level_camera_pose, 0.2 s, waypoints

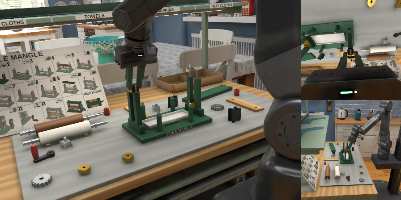R -63 220 808, -16 95 29, -87 0 -49, 22. Base. Camera 1184, -2 32 95, 100 7 0
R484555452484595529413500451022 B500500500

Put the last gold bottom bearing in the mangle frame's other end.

R484556452484595529413500451014
